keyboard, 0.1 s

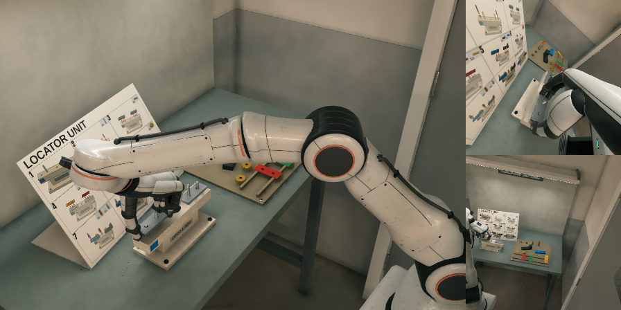R -185 775 824, 0 100 2, 55 -1 84, 74, tips 21 18 177, 33 113 178, 9 113 178, -14 61 79, -31 59 72. Camera 882, 0 58 81, 100 0 0

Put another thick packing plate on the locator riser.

> d1 f3 s1 x15
